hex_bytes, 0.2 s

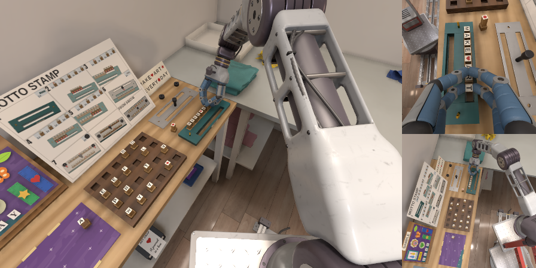R 28 543 588, -33 82 -47, -82 0 58, 0, tips 18 -7 145, 18 6 145, -18 12 147, -18 -13 146. Base. Head 2 52. Camera 578, 0 79 61, 100 0 0

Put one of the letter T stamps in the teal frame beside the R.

800800800800800800F328007D880D8008398138008358148007CB814800800800800800
